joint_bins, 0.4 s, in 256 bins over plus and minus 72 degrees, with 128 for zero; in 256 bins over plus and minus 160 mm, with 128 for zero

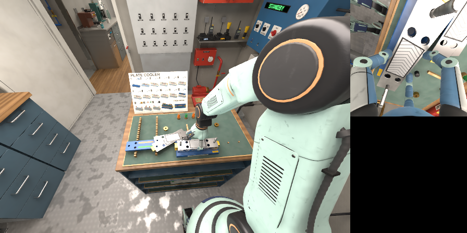R joints -7 18 128 1 30 6, 373 52 78, -1 1 -100, 100 1 -1, 69, tips 0 -47 147, 35 21 147, -34 22 146. Torso joints 321. Base. Head -5 49. Camera 46 204 680, 66 -5 -75, -8 -100 0

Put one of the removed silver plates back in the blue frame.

128 130 128 128 126 128 98 128 128 128 128 128 128 128 128 128 128 128 128 128 128 128
